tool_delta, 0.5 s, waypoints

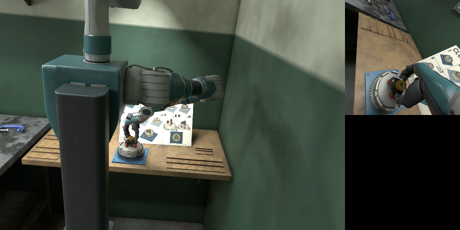R -152 651 1236, 2 100 1, -73 1 68, 44, tips 15 17 124, 24 76 125, 6 77 126, -10 40 64, -22 40 57. Base. Camera 757, 3 38 92, 100 -9 0

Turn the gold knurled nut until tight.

R498501498499500455499t500500500m500500500r500500502l501499502 B500500500
